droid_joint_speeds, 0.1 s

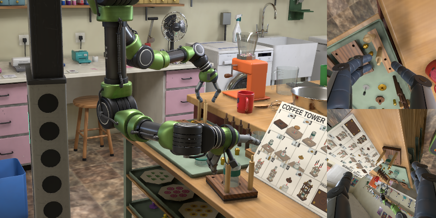R joints 71 -6 104 82 -88 133, 379 -441 226, 57 54 -62, -81 22 -55, 126, tips 0 -75 146, 12 74 147, -12 74 147. L joints 26 31 62 31 -67 128, 658 449 148, 0 0 -100, 94 -35 0, 41, tips 0 30 145, 12 -29 147, -12 -29 146. Torso joints 710. Base. Camera -198 -1606 725, 28 92 -27, 96 -29 2

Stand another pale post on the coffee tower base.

[0.00, 0.00, 0.00, 0.00, 0.00, 0.00, 0.00, 0.000, 0.000, 0.000, 0.000, 0.000, 0.000, 0.000, 0.000, 0.000, 0.01, 0.04, -0.26, 0.06, 0.19, -0.14, 0.67, 0.000, 0.000, 0.000, 0.000, 0.000, 0.000, 0.000, 0.000, 0.000, 0.000, 0.000, 0.000, 0.00]
